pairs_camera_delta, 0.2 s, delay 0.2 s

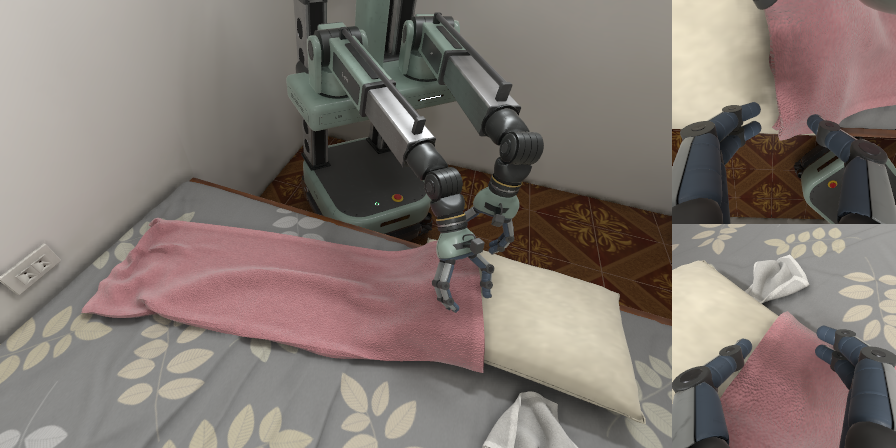R 280 155 704, 24 97 4, -94 24 -24, 70, tips 0 -44 145, 12 43 147, -12 43 147. L 344 42 804, -6 77 63, -93 -28 25, 50, tips 0 34 145, 12 -33 146, -12 -33 147. Camera 775, 1 -69 -73

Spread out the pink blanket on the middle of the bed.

R: position x=+8 y=+49 z=+11 grip=+1 thumb thumb_x=+0 thumb_y=+0 thumb_z=+0 index index_x=+0 index_y=+0 index_z=+0 middle middle_x=+0 middle_y=+0 middle_z=+0 | L: position x=-4 y=+35 z=+36 rotation rx=-0.2 ry=-0.1 rz=+0.0 grip=+1 thumb thumb_x=+0 thumb_y=+1 thumb_z=+0 index index_x=+0 index_y=-1 index_z=+0 middle middle_x=+0 middle_y=-1 middle_z=+0
